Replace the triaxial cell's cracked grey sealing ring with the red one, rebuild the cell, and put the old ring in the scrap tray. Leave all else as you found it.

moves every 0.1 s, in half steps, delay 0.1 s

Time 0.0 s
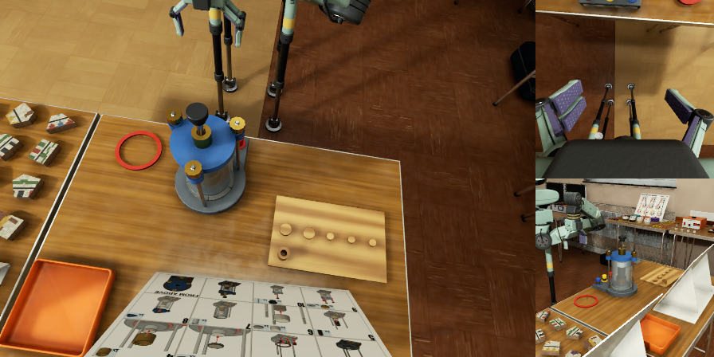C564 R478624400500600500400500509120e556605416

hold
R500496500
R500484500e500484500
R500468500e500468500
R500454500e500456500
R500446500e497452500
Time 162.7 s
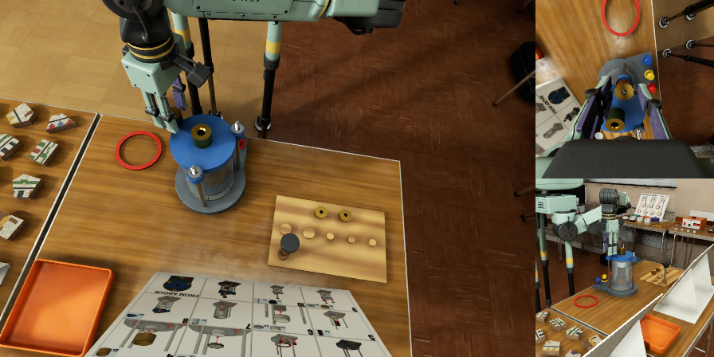C564 R466616340500600499547501588042e550573369

R500500500500612500500e500500497
R500500500500610500500e501502498
R500502500500612500500e500504497
R500502500500610500500e499498502
R500498500500610500500e498500499
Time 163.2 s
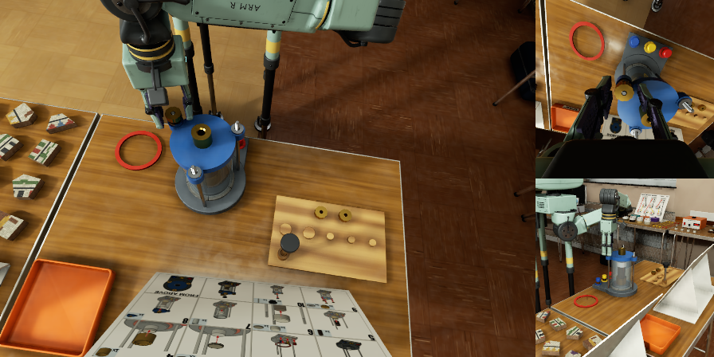C564 R466617340500600500600500508042e550577366

R500500500500610500500e498504499
R500500500500612500500e499496502
R500500500500612500500e501488506
R500500500500612500500e500500500
R501502498500610500500e500504500
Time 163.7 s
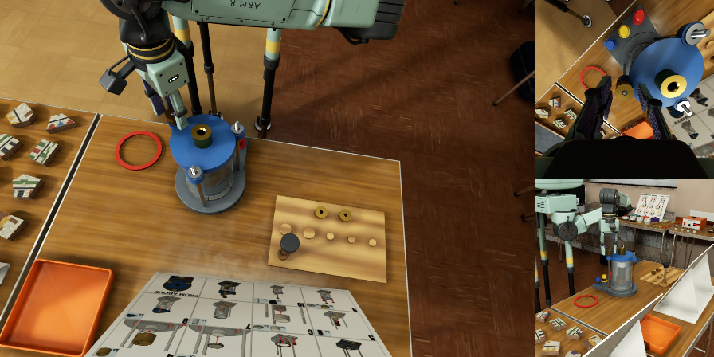C564 R466616340500600500560500420042e550576367

R501500498500608500500e500498503
R500500500500610500500e500504497
R499500502500612500500e500502497
R499500502500612500500e499496502
R500500500500612500500e498502499
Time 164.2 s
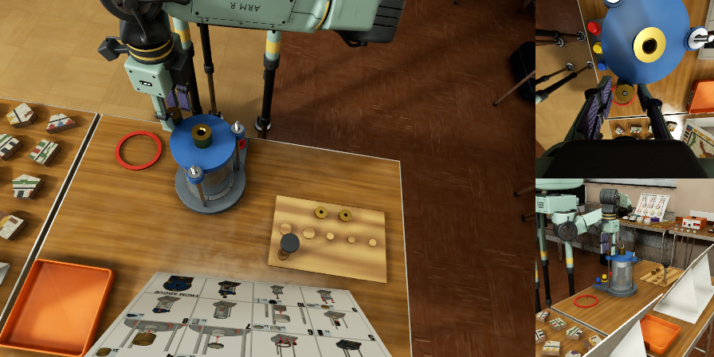C564 R466616340500600500466500406042e549577366

R500500500500610500500e500504497
R500500500500610500500e499496502
R500500500500612500500e500494503
R502502501500610500500e500498503
R500500500500610500500e500500500
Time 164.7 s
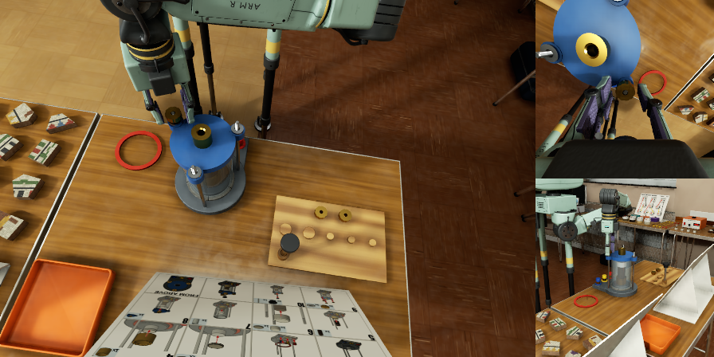C564 R466616340500600500405500468042e549576366

R500500500500610500500e500502500
R500500500500610500500e498500499
R500500500500610500500
R500500500500606500500e496538476
R500500500500588500500e497516490
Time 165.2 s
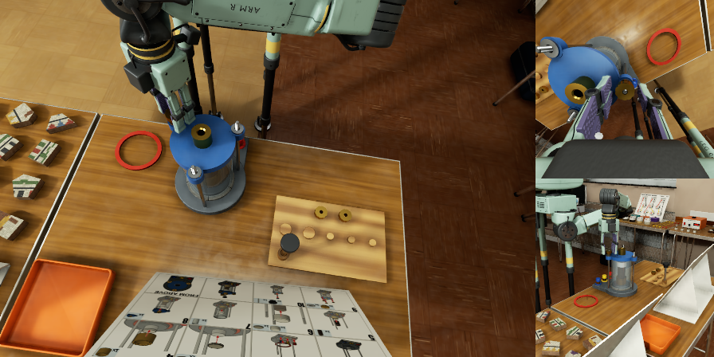C564 R466616340500600500422500562042e549578365

R500500500498564499500e499496502
R502500501498534499500
R500500500
R500500500500502500500
R500500500500500500478
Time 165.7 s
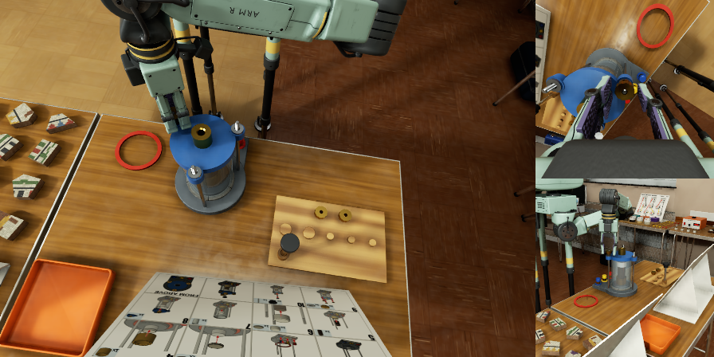C564 R466617340500600499461501592042e549581364

hold
hold
hold
hold
hold
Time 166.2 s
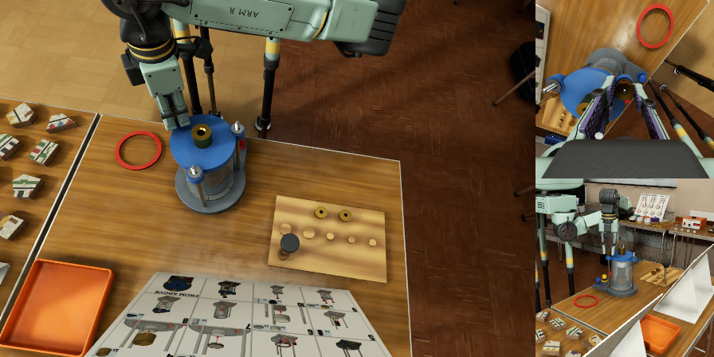C564 R466617340500600499461501592028e549581364

hold
hold
R500500500500500500490
hold
hold
hold
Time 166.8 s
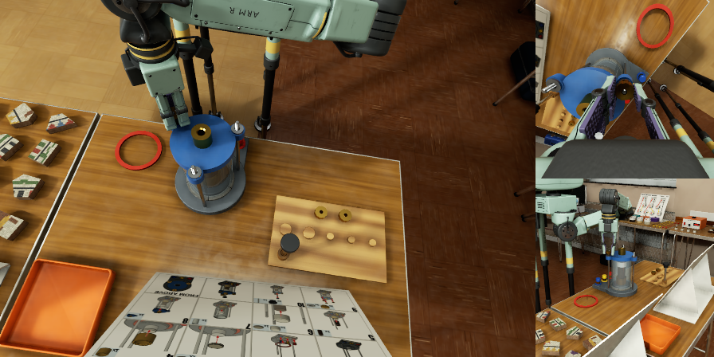C564 R466617340500600499461501592028e549581364

hold
R500498500500478500500
R500498500500452500500
R500498500500424500500e502454527
R500498500500402500500
R501498498500392500500
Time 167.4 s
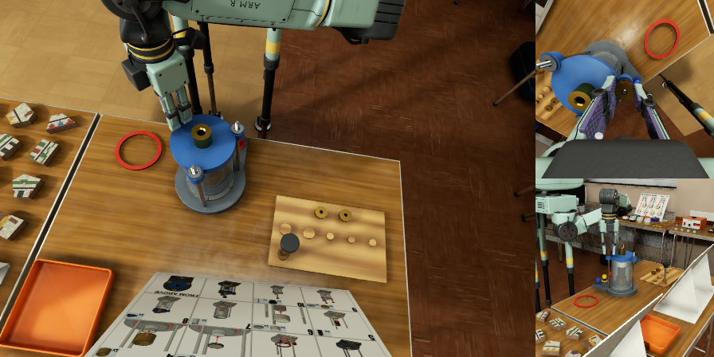C564 R466617340500600500428500569028e550576367

R501498498500390500500e499462524
R501498498500390500500e499486507
R501498498500390500500e499496502
R501498498500388500500e500498503
R503498500500388500500e502498504
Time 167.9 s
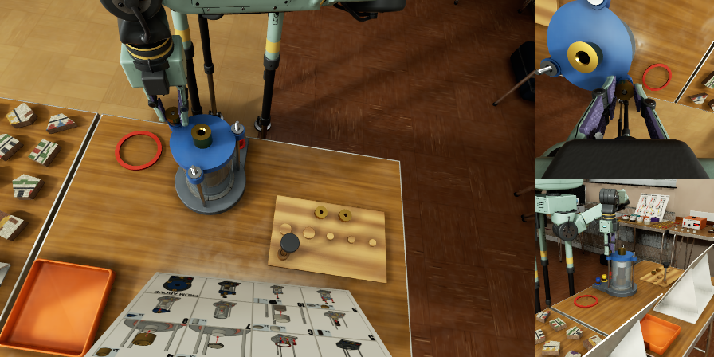C564 R465616340500600500403500478028e549568371

R503498500500388500500e502496504
R503498500500388500500e502498504
R504498501498388499500e503506500
R504498501498388499500e502508497
R504498501500390500500e503502500
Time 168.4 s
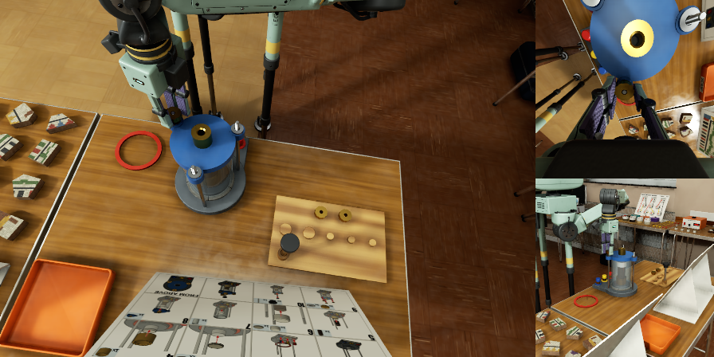C564 R465616340500600500466500406028e549568372

R503498502500388500500e502498504
R503498502498388499500e502496504
R505498504498388499500e501496506
R503498505500390500500e502496504
R503498505500390500500e501502498
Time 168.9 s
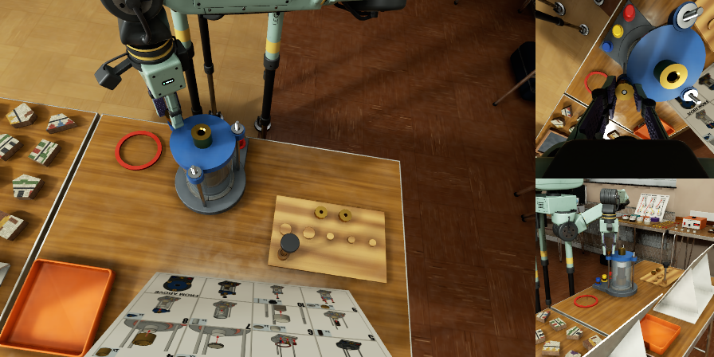C564 R465616340500600499561500421028e549568372

R502496504501388498500e498504496
R502496504501390498500e498502499
R502498504501390498500e499498502
R502498504500388500500e500494503
R502498504500392500500e500494503
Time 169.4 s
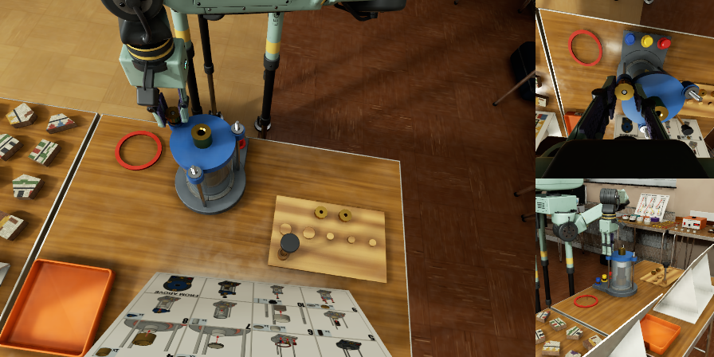C564 R466616340500600499600500499028e549568372

R500498503502390501500e499496502
R500498503502390501500e500504497
R499498504500388500500e501508496
R500498503500388500500e499496504
R500498503502392501500
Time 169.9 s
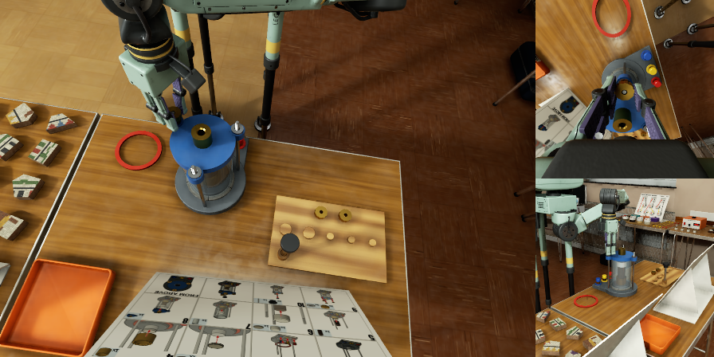C564 R466616340501600499556500583028e549568372

R499498502499410502500e495456529
R499498502500434500500e496476515
R499498502500464500500
hold
hold
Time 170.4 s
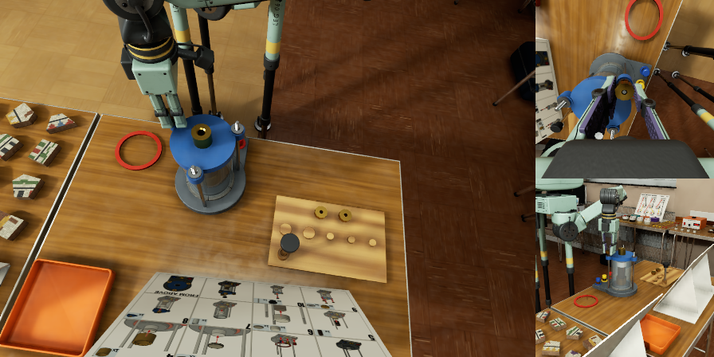C564 R466616340500600500489500599028e548562376

hold
R500498500500500500515
hold
hold
hold
R500502500
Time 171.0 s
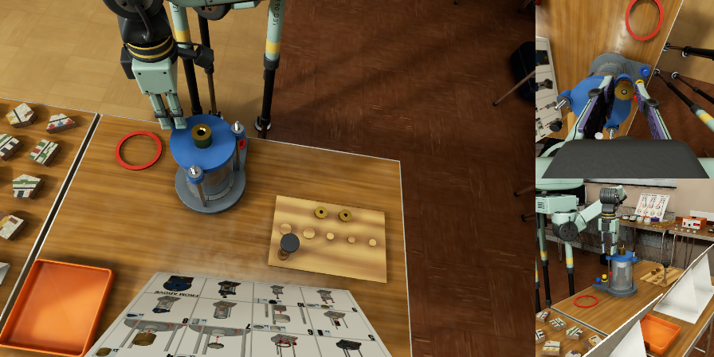C564 R466616340500600500489500599039e548562376

hold
R500500500500512500500
R500500500500534500500e506526482
R500500500500562500500
R498500499500588500500
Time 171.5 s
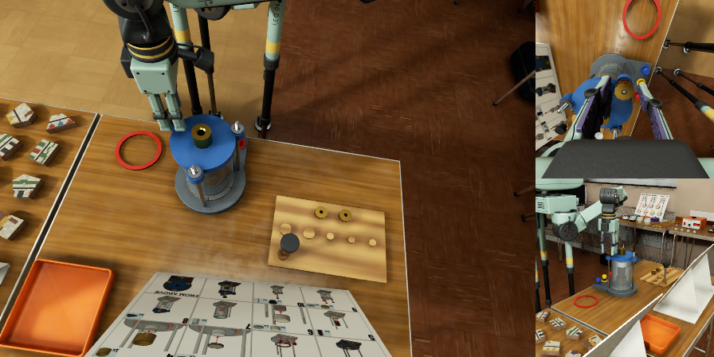C564 R466616340500600500500500600043e549564375

R498500499500604500500
R501500498500610500500
R500500500500612500500e499538476
R500500500501612498500e498506493
R499500502500612497500e499492502
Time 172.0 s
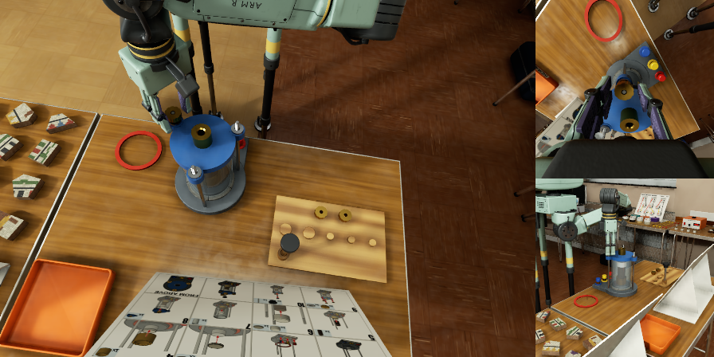C564 R466616340500600500578501563043e550577366

R500500500500608500500e498500499
R500500500500610500500e500502500
R500500500500610500500e502498501
R500500500500610500500e498502499
R500500500500610500500e500502500
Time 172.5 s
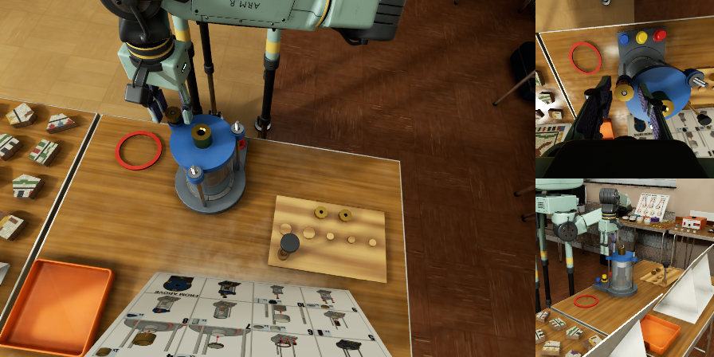C564 R466616340500600500595500468043e549576366

R500500500500610500500e500500500
R500500500500612500500e500496500
R500500500500610500500e500496503
R500500500500610500500e500500500
R500500500500610500500e498504499
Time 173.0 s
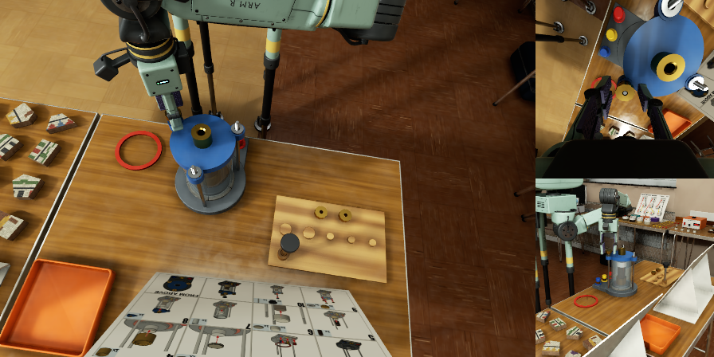C564 R466616340500600500524500403043e550576366

R500500500500612500500e500498500
R500500500500612500500e498502499
R501498498500610500500e500502497
R501500498500610500500e499500502
R500500500500610500500e498488506
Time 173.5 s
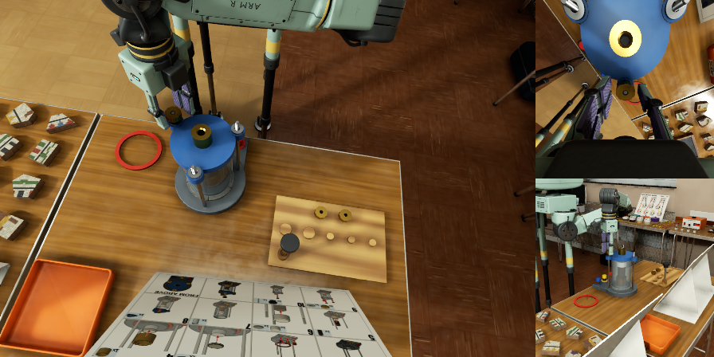C564 R466616340500600500432500427043e550577366

R499500502500610500500e498502499
R499500502498610499500e498504496
R500502500500610500500e499496502
R500500500501610498500e498502499
R500500500500612500500e500504497
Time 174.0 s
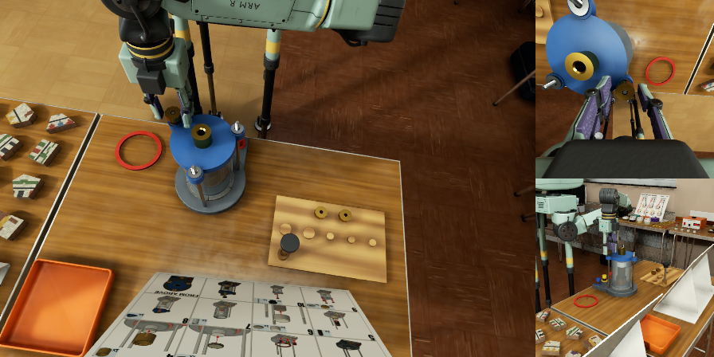C564 R466616340500600500401500517043e549576366

R500502500500610500500e498522486
R500500500500600500500
R500500500500578500500
R500500500500550500500
R500500500498522499500
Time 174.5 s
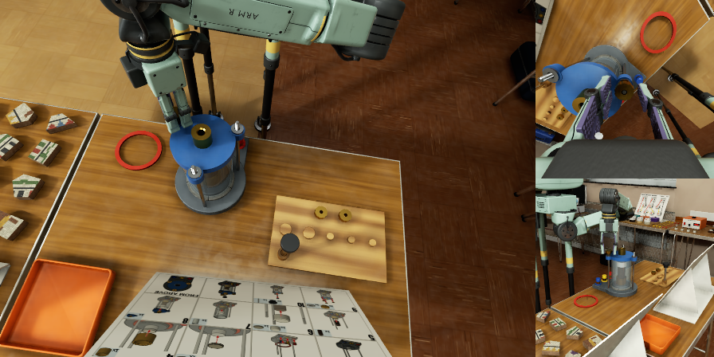C564 R466616340500600500452500588043e549583362

hold
hold
R500500500500500500478
hold
hold
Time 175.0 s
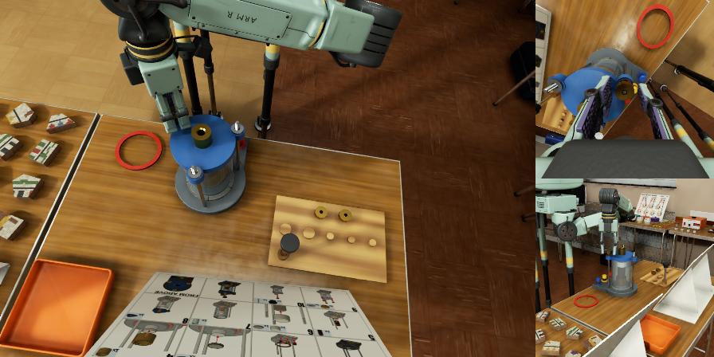C564 R466616340500600499461501592043e548585361

hold
hold
hold
hold
hold
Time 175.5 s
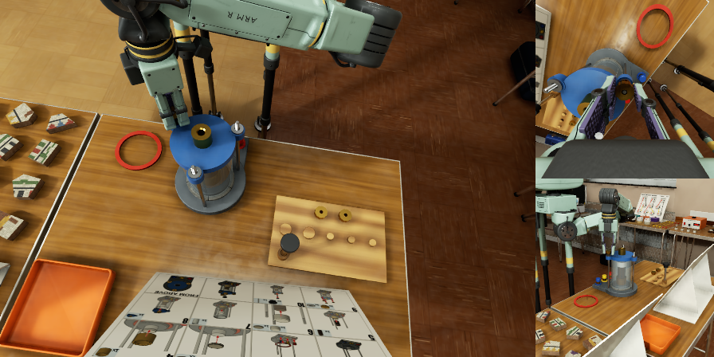C564 R466616340500600499461501592028e548585361

R500500500500500500490
hold
hold
hold
hold
R500500500500478500500
